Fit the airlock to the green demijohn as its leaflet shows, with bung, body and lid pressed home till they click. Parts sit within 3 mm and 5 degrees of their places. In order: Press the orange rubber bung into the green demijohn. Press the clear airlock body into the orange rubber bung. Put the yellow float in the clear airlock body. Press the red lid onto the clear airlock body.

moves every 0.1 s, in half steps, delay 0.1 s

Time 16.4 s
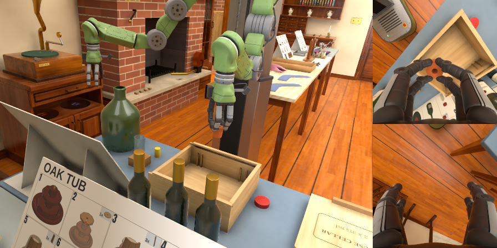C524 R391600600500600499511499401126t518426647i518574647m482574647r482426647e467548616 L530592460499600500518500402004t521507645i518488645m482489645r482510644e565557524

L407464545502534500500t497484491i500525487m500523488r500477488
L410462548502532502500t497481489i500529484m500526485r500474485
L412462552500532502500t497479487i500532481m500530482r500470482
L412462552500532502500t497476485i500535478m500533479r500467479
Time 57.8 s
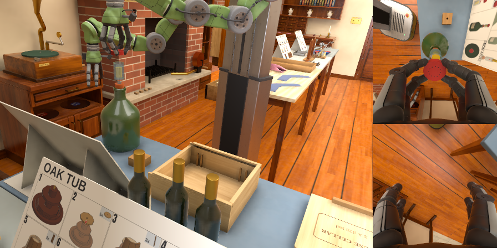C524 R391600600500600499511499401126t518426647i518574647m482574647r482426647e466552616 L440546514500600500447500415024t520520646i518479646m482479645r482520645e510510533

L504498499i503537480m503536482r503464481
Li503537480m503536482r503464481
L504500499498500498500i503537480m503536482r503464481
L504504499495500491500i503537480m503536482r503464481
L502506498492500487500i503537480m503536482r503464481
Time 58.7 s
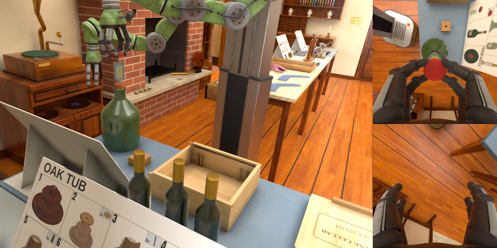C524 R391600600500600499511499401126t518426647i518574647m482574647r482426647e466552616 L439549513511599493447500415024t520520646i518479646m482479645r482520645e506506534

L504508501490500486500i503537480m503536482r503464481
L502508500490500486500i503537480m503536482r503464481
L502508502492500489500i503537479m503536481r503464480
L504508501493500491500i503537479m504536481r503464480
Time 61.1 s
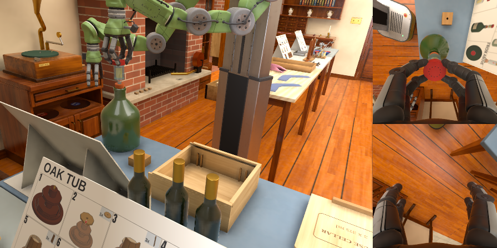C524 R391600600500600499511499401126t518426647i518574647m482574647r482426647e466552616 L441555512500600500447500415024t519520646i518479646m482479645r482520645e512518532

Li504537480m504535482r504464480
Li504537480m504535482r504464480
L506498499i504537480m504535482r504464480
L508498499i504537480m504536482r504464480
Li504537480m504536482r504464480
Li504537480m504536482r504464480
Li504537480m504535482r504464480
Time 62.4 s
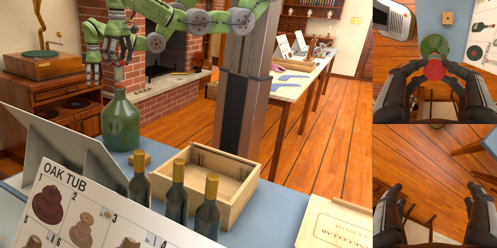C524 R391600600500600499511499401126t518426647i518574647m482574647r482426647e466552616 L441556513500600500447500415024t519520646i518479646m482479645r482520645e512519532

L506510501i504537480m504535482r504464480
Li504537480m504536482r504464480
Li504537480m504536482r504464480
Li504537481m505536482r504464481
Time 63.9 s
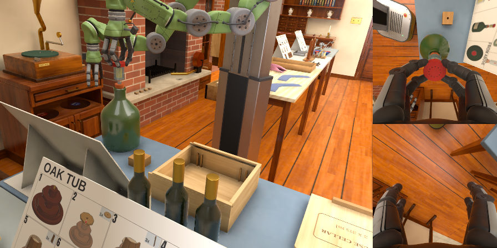C524 R391600600500600499511499401126t518426647i518574647m482574647r482426647e466552616 L441557513500600500447500415024t519520646i518479646m482479645r482520645e512519532

Li505537480m505536481r505464480
Lt499481492i503529487m503528488r503472487
Lt499493498i501511497m501510497r501490497
Lt500501500i500500501m500500501r500500501
Li500499500m500499500r500501500
Lt500501500i500499500m500499500r500501500
Lt499502499i500498499m500498499r500501499
Lt499506500i500494500m500494500r500505500
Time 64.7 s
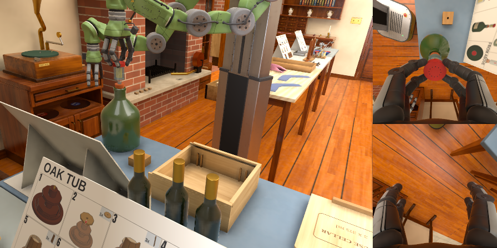C524 R391600600500600499511499401126t518426647i518574647m482574647r482426647e466552616 L441557513500600500447500415029t520522646i518477646m482477646r482523646e512519532

Lt499513500i500487500m500486500r500513500
Lt499518501i500482500m500483501r500520500
Lt500512501i500487501m500488501r500514501
Li500494500r500506500
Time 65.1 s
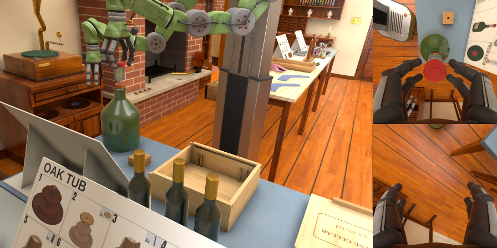C524 R391600600500600499511499401126t518426647i518574647m482574647r482426647e466552616 L441558513500600500447500415059t518538646i518463646m482463646r482537646e512520532

hold
Lr500499500
hold
L504494499
L504484499
L506474499
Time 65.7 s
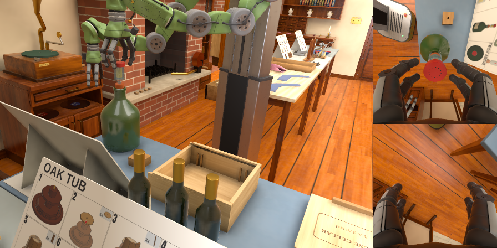C524 R391600600500600499511499401126t518426647i518574647m482574647r482426647e466552616 L441557513500600500447500415064t519540647i518460646m482460647r482540646e512519532

L517464492
L529460480
L546460464
L557462452
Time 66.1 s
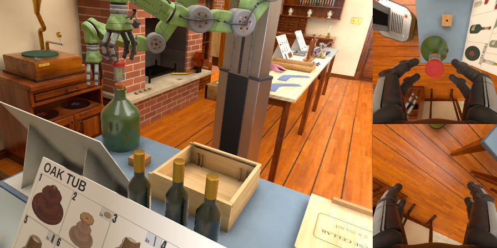C524 R391600600500600499511499401126t518426647i518574647m482574647r482426647e466552616 L444550511500600500447500415064t519540647i518460646m482460647r482540646e514515532

L565466445
L565474443
L560488448
L551498455
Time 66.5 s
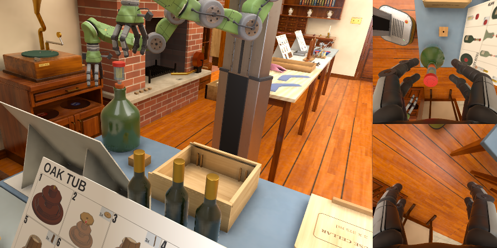C524 R391600600500600499511499401126t518426647i518574647m482574647r482426647e466552616 L456543500499600500447499415064t519540647i518460646m482460647r482540646e523510527

L542502464
L532500474
L518500486
L509500495
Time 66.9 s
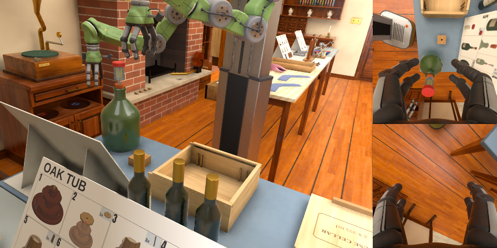C524 R391600600500600499511499401126t518426647i518574647m482574647r482426647e466551616 L465543492500600500447500415064t519540647i518460646m482460647r482540646e529509525

hold
hold
hold
hold
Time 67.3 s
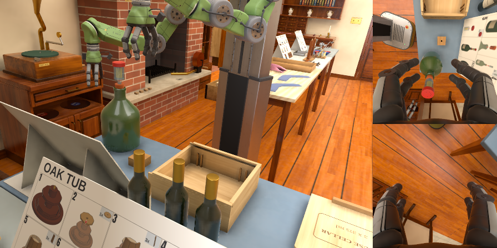C524 R391600600500600499511499401126t518426647i518574647m482574647r482426647e466552616 L465544491500600500447500415064t519540647i518460646m482460647r482540646e530509525

hold
hold
hold
hold
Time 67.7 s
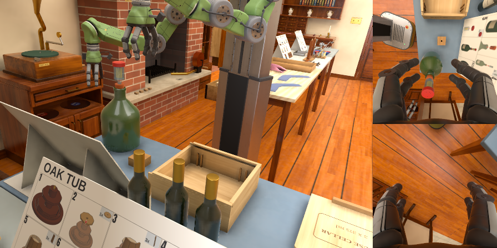C524 R391600600500600499511499401126t518426647i518574647m482574647r482426647e466552616 L465544491500600500447500415064t519540647i518460646m482460647r482540646e530509525

hold
hold
hold
hold
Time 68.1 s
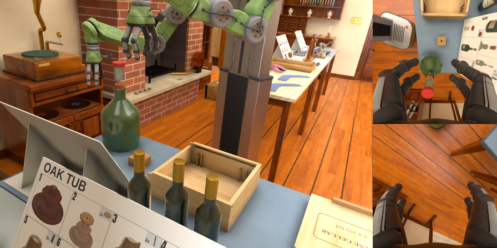C524 R391600600500600499511499401126t518426647i518574647m482574647r482426647e466552616 L465544491500600500447500415064t519540647i518460646m482460647r482540646e530509525

done
